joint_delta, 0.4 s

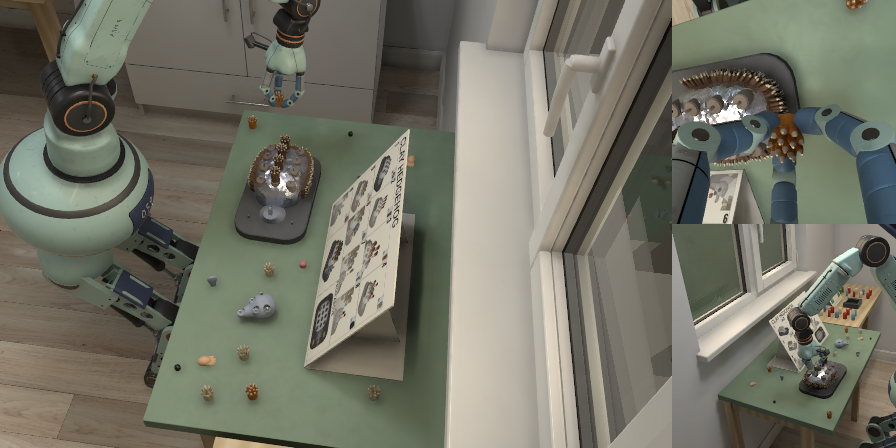R joints -35 19 108 -10 59 -4, 316 217 166, -17 -18 -97, 68 69 -25, 13, tips 0 -12 146, 14 9 147, -12 7 146. Torso joints 205. Base. Camera 583 -963 1210, -7 62 -78, 99 13 2

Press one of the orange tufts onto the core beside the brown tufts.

R604477514487495397487t500516491i477486485m521489486
